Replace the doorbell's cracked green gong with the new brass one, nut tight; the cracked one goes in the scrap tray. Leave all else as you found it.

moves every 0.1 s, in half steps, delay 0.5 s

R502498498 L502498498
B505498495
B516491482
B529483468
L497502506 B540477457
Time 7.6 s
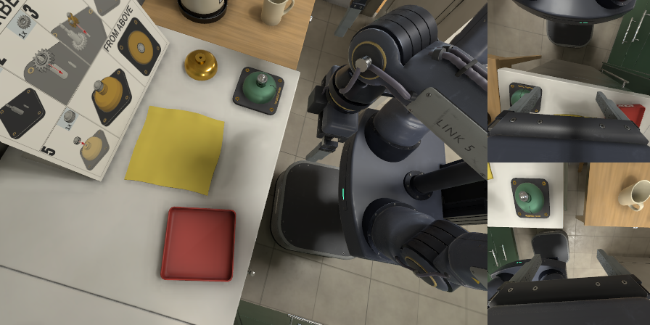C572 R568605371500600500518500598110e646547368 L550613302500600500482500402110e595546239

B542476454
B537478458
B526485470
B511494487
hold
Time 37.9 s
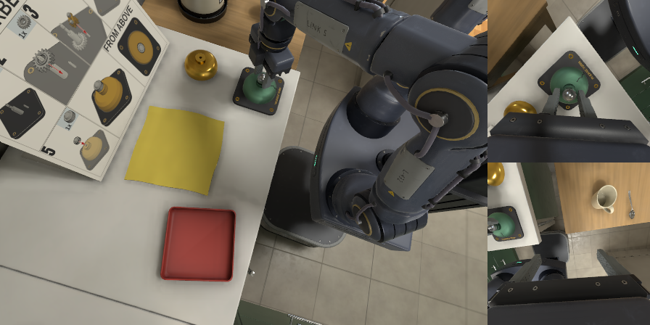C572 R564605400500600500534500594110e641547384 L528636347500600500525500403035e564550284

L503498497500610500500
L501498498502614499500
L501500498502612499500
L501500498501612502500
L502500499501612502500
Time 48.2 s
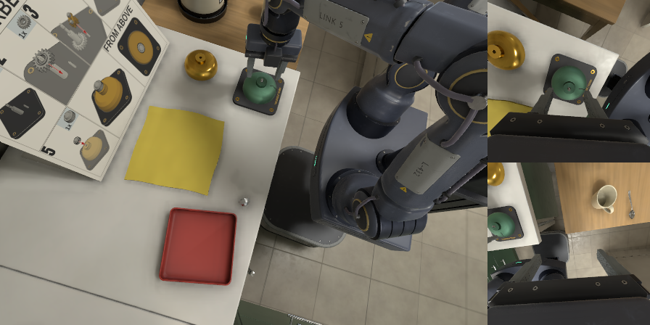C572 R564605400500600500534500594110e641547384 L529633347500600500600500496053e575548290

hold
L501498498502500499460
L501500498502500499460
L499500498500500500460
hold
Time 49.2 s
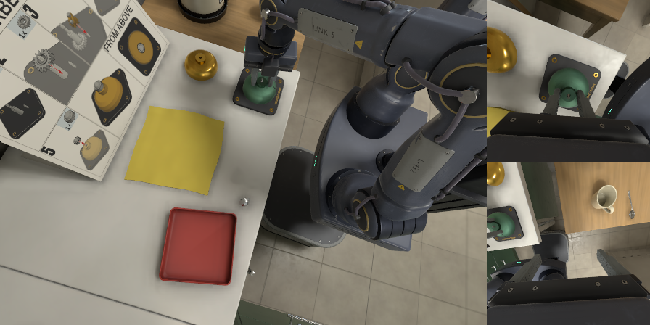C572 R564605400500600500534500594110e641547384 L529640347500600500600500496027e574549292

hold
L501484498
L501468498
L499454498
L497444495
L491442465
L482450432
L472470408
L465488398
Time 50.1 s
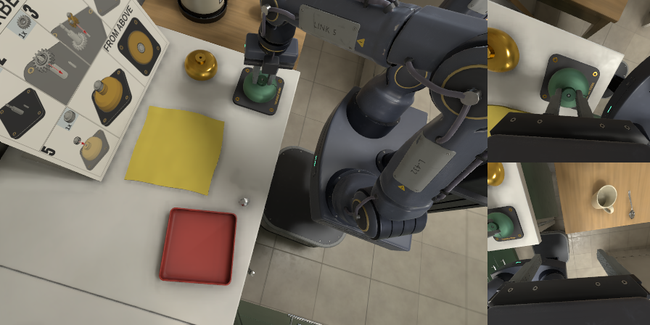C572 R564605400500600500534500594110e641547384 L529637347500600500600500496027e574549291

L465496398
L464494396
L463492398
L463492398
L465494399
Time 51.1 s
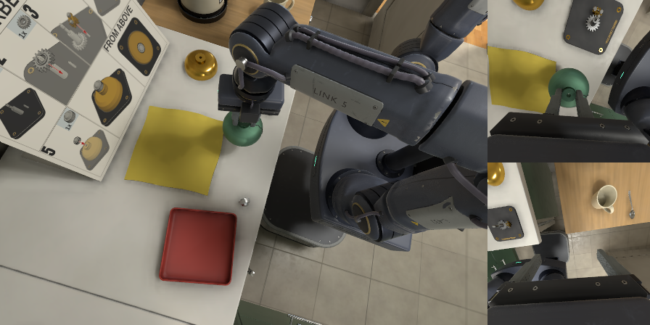C572 R564605400500600500534500594110e641547384 L514623308500600501600500496027e575544262

L463502398
L466502395
L469504398
L470510409
L475522426
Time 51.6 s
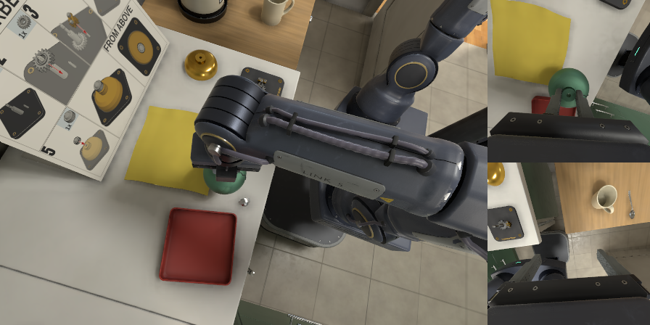C572 R564604400500600500534500594110e641547384 L505623281500600501600500496027e575545252

L484534446
L492532471
L499524490
L501512498
hold
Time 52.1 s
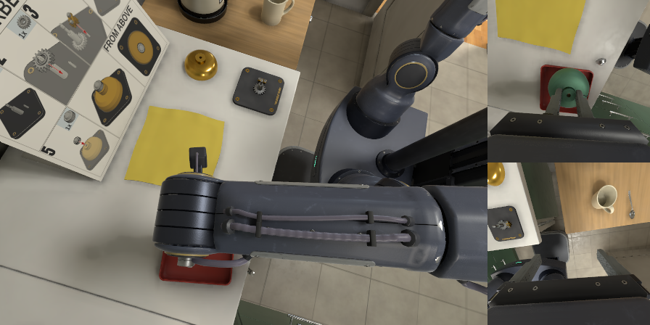C572 R564604400500600500534500594110e641547384 L494626252501600500600499496027e569547251

hold
hold
hold
L502498501
L503498503
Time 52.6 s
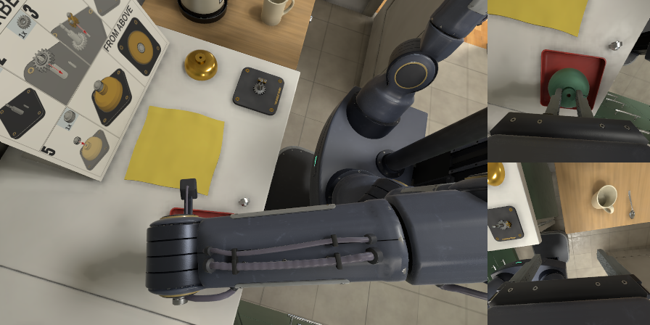C572 R564604400500600500534500594110e641547384 L493633246500600500600500496027e566548252

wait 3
L502512501
L504528501
L504534501
L502530501
L503524503
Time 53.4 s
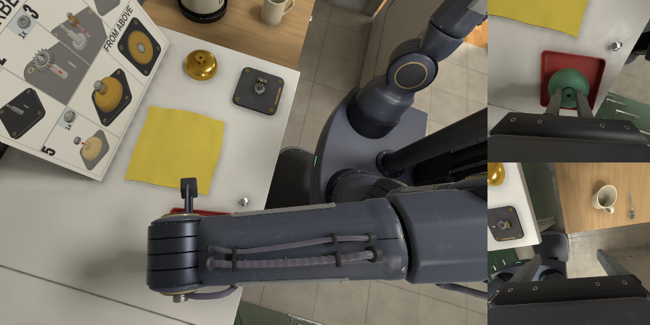C572 R564604400500600500534500594110e641547384 L493633247500600500600500496027e566548252

L502518501501500502514e491500513
Le494500510
L500500500
hold
hold
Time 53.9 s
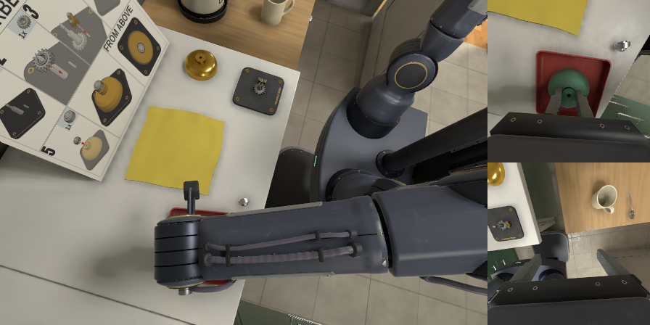C572 R564604400500600500534500594110e641547384 L493641247500600500600500496027e563548254

hold
L504476501
L510458506500498500496
L534458528500488500500
L562472554499478498500
L576486569500472500506
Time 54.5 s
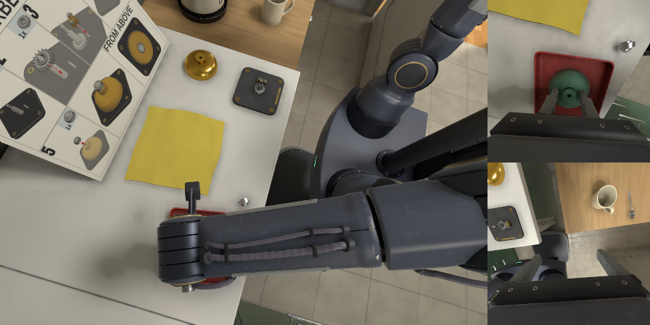C572 R564604400500600500534500594110e641547384 L493642247500600500600500496041e562548255

L581496574500470500500
L571504564499472498500
L558508555499472498500
L542512541502476499500
L527514524502484499500
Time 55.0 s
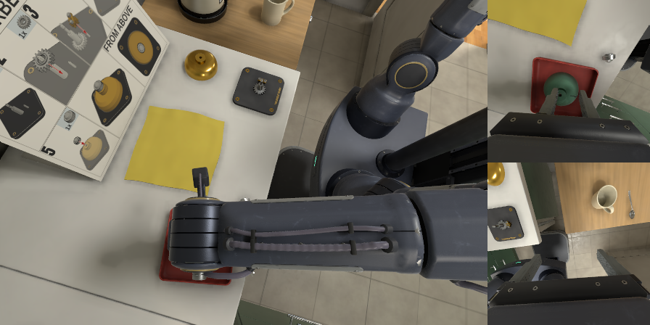C572 R564604400500600500534500594110e641547384 L500635253500600500600500504041e572546250

L515510509
L507506502500496500500
hold
hold
hold
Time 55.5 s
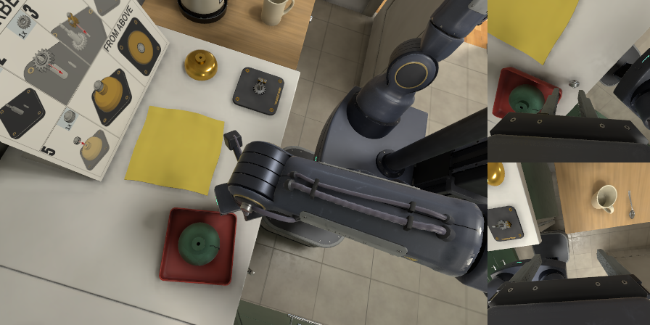C572 R564605400500600500534500594110e640547384 L516636270500600500596500529037e582547240

hold
hold
L501500498
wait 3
L502514499500502500500
L504530499500504500500
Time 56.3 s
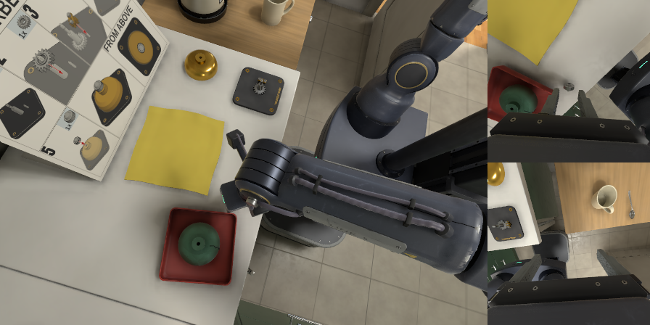C572 R564604400500600500534500594110e640547384 L518638271500600500594500533037e582547239

L504538499500504500500
L503536497
L501530498
L499522498
hold
hold
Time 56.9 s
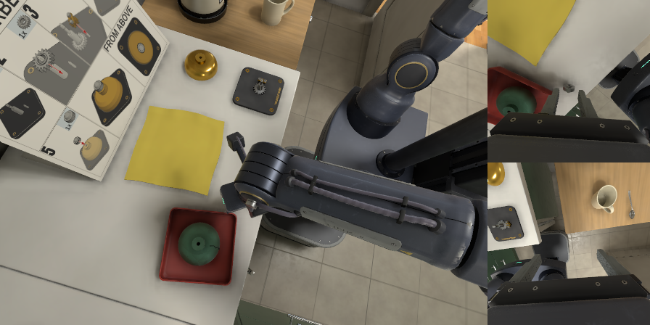C572 R564604400500600500534500594110e641547384 L518643271500600500595500532037e580546243

L502498499
L502500499500502500463
hold
hold
hold
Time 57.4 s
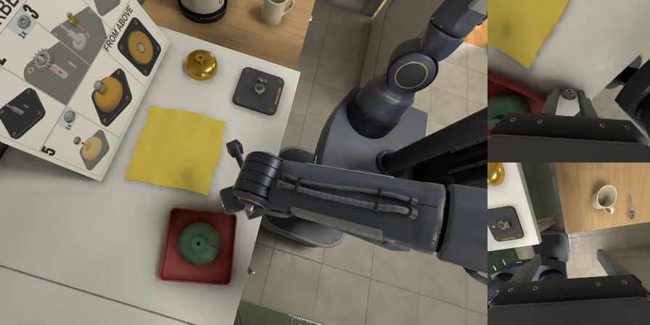C572 R564605400500600500534500594110e641547384 L518649270500600500595500531037e578545246

hold
hold
hold
hold
L500496500
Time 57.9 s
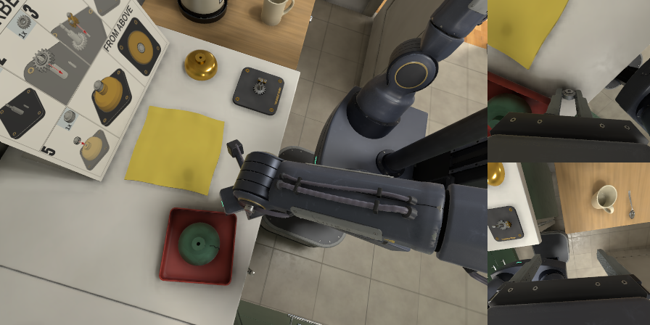C572 R564604400500600500534500594110e640547384 L518649270500600500595500530024e577545247

L501492502500502500500
L502486501494512500500
L502482501487526497500
L503478505482532496500
L503476512481532497500
L503478520481532499500
L505482528482532501500
L505488536482532501500
L504492540482532501500
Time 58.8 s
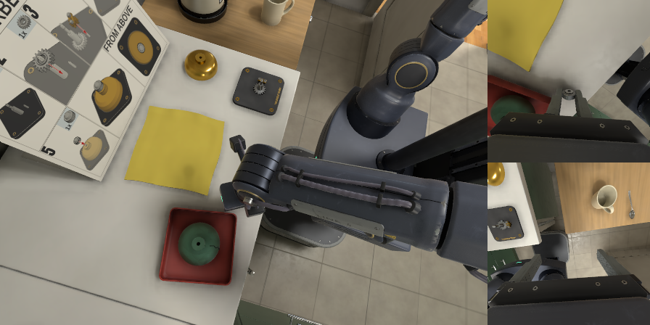C572 R564604400500600500534500594110e640547384 L518646271501600495598500521024e578545247

L501496545482532503500
L502498549483532505500
L503498551483532506500
L503498551483532506500
L503498553486532508500
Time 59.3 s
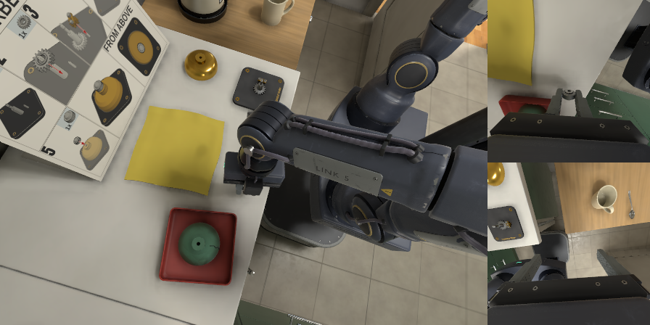C572 R564604400500600500534500594110e640547384 L519641278497597476599500488024e576544256

L502496553486532508500
L500496554484532510500
L499498552486532510500
L502500549486532510500
L503502545487532512500
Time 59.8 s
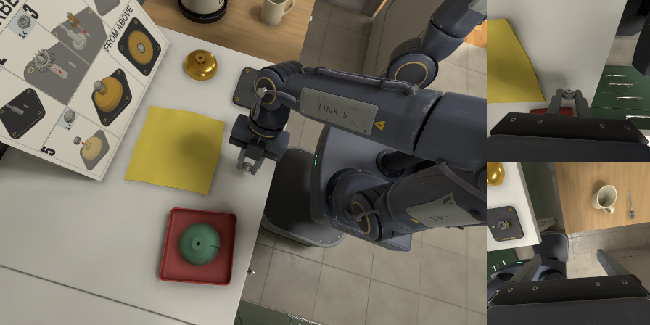C572 R564605400500600500534500594110e640547384 L519641290485592464592500462024e575544267

L504506538487532514500
L502512532489532513500
L502520522489532515500
L502522514489532515500
L502520506491532515500
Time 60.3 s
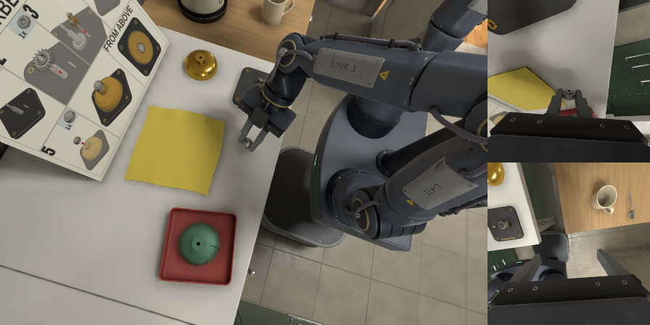C572 R564605400500600500534500594110e641547384 L519641306464583459575500434024e578545281

L501514502493530514500
L500510500496520509500
L502506499499508504521
L501504498
hold
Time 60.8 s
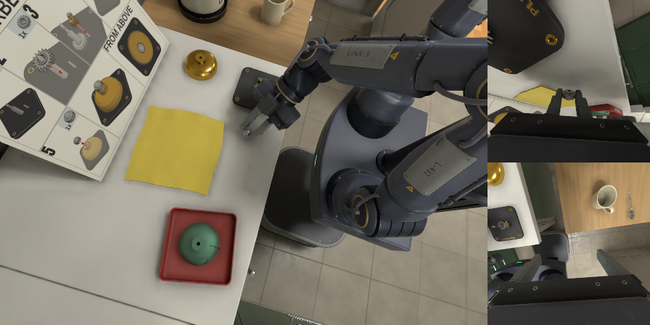C572 R564605400500600500534500594110e640547384 L519645313441573464552500415024e583546289

hold
hold
hold
hold
hold
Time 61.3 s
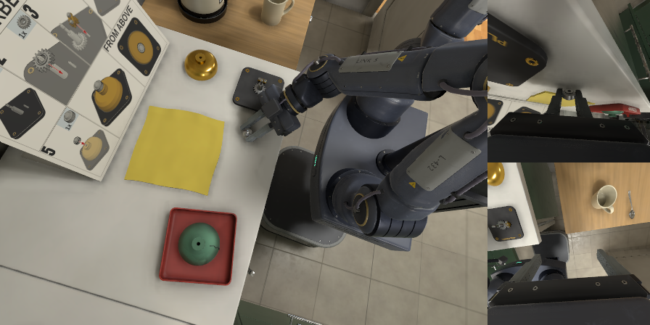C572 R564605400500600500534500594110e640547384 L519648314433568470541501409024e585547290

L501492498498500501500
L501482498499498498500
L502466499503492489500
L502452499510486481500
L502438499512484476500
L498432507514484476520
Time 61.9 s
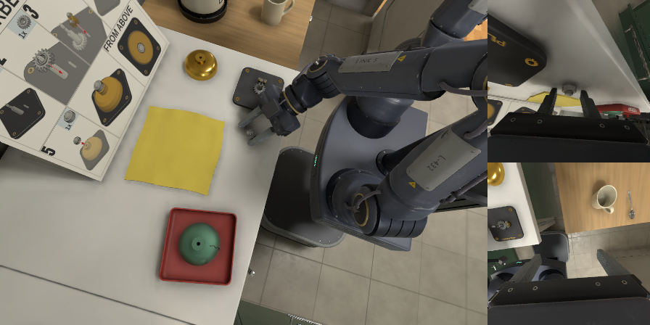C572 R564605400500600500534500594110e640547384 L519648313433568470542500409045e584547290

L480448534515484478500
L460470562515484478500
L449488582515484478500
L447498588515484479500
L445502591517484479500
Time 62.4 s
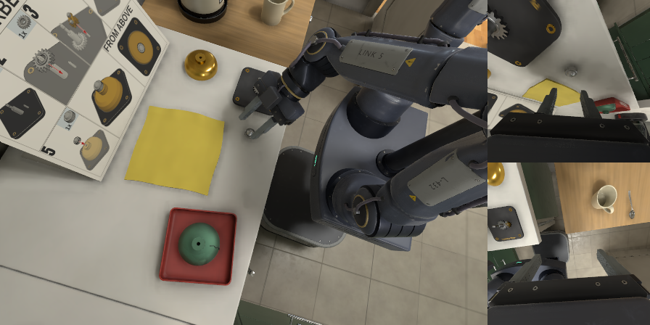C572 R564605400500600500534500594110e640547384 L519634314449581469551500414045e581544276

L444502593520484480500
L443500589520484480500
L446498580518486483500
L449500575520484482500
L455502572522484482500
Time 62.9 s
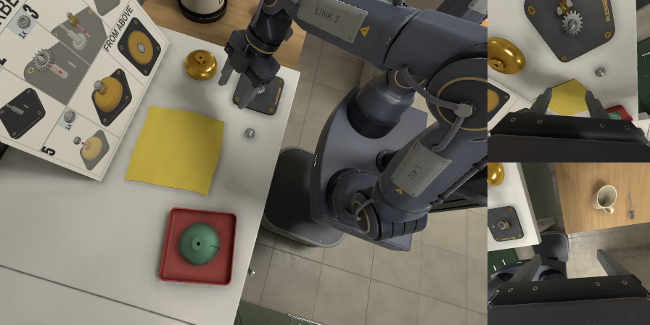C572 R564605400500600500534500594110e641547384 L507630333470592474563499422065e571548288

L465504557521484484500
L474506542521484484500
L486510524514490490500
L495510512
L501506504
